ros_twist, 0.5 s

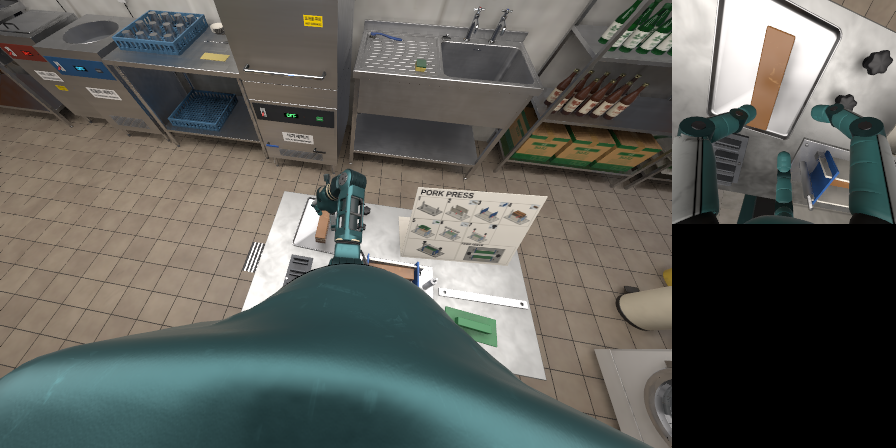R 522 104 131, 0 -1 -100, -20 -98 1, 74, tips 0 -45 153, 39 22 152, -40 23 152. Base. Camera 95 11 866, 47 8 -88, 17 -99 0

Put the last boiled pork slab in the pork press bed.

twist: {linear: {x: 0.036, y: 0.047, z: -0.072}, angular: {x: 0.00, y: 0.02, z: 0.37}}
gripper: {position: 0.074}
thumb: {thumb_x: 0.000, thumb_y: 0.000, thumb_z: 0.000}
index: {index_x: 0.000, index_y: 0.000, index_z: 0.000}
middle: {middle_x: 0.000, middle_y: 0.000, middle_z: 0.000}
cmd_vel: {linear: {x: 0.000, y: 0.000}, angular: {z: 0.000}}
